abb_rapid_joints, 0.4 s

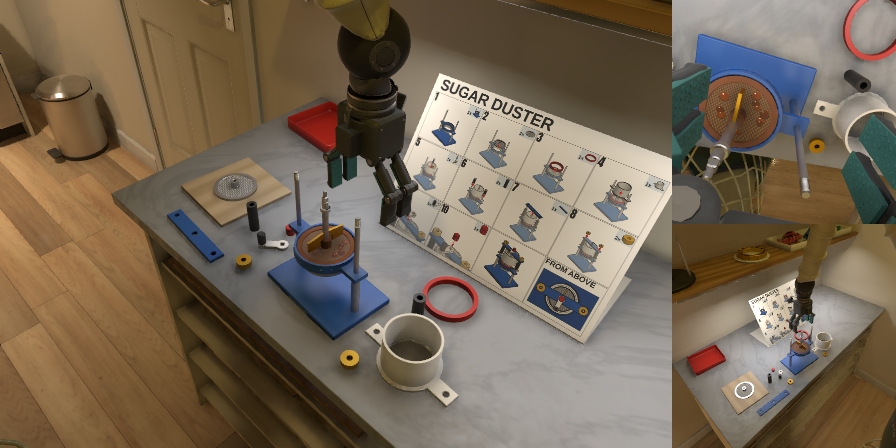R joints 144 8 -30 122 29 -25 -25, 551 -493 204, 1 -1 -100, -51 -86 0, 103. Torso joints 773. Base. Camera -46 -654 680, 72 25 -65, 33 -94 0
MoveAbsJ [143.6,7.6,-30.1,122.0,29.1,-24.7,-24.6], vmax, fine, tool0;
g_MoveTo 103.1;
Set_torso [773.5];
Set_base [0.0,0.0,0.0];

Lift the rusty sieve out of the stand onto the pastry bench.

MoveAbsJ [148.4,1.9,-28.3,127.2,29.5,-26.8,-21.9], vmax, fine, tool0;
Set_base [-0.1,0.0,0.0];
